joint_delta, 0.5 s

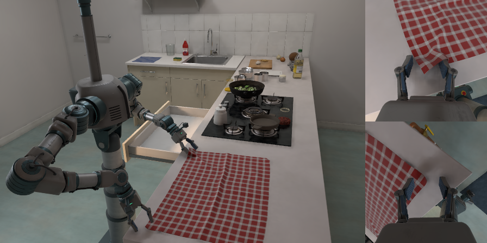R joints 74 82 -113 137 -149 58 -49, 338 -328 935, 42 0 -91, -74 -57 -35, 60. L joints -38 38 3 136 -160 40 14, 342 276 932, 77 -23 -60, -28 -96 0, 60. Torso joints 479. Base. Camera 823 -1125 1792, -32 85 -42, 94 34 -4

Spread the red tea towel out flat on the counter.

R499500500499498499500499 L505499497498500503500500 B500500500
